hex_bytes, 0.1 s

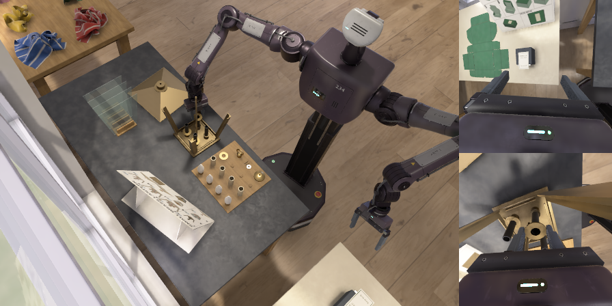R -57 1609 1080, 7 99 -15, 90 0 43, 44. L 588 1327 391, -9 88 -46, -52 35 78, 110. Base. Camera 1725, 6 88 48, 100 -7 0

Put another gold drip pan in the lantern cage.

805805823800800800B0A800800800800800800000800800800
